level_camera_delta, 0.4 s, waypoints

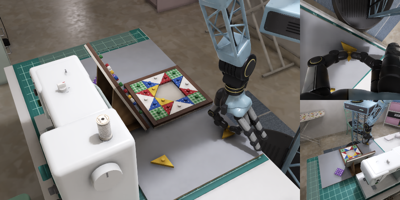R 263 827 715, 6 100 -5, 78 -8 -62, 6, tips 0 -17 158, 30 114 166, 0 12 160, -30 117 163. Camera 863, -1 69 72, 100 2 0

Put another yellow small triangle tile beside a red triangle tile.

R496484503500500500496t500501500i500502499m500498499r500492505
